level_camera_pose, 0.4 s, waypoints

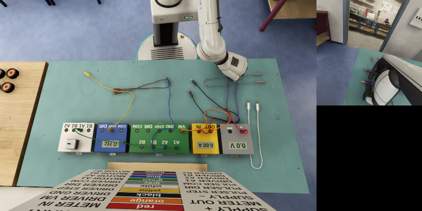R 329 758 451, 9 96 28, 95 0 -31, 5, tips 24 48 154, 25 85 157, 9 62 105, -14 57 94, -30 55 85. Base. Camera 774, -4 95 32, 100 5 0
R582690363509596528595500469005t500500500i500500500m500500500r500500500l500500500 B500500500

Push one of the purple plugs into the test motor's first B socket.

R590687361509596528595500469004r500500499
